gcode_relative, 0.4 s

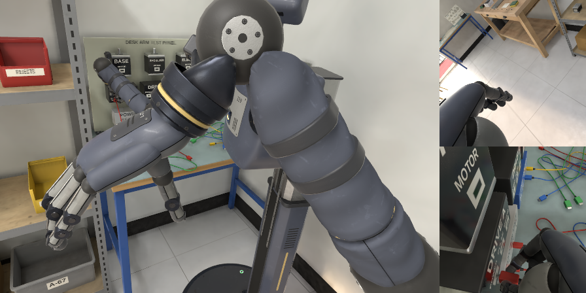R 507 -643 202, 37 -50 -78, -93 -18 -33, 2, tips 15 34 124, 16 57 125, 7 45 64, -10 43 57, -21 41 52. L 388 471 441, 0 0 -100, -100 0 0, 96, tips 15 12 123, 21 -106 124, 4 -106 125, -13 -107 122, -28 -104 102. Base. Camera 360 731 666, -24 -86 -46, -97 22 9

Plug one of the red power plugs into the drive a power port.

T1 G91 G1 X2.7 Y-8.2 Z0.5 A0.2 B0.2 C-3.3 S0.0
T1 M100 (thumb) 1.8 15.5 -11.3
T1 M100 (index) 3.9 -14.7 -13.4
T1 M100 (middle) 0.3 0.0 -1.3
T1 M100 (ring) 0.3 1.0 -1.2
T1 M100 (little) -0.5 0.0 -0.9
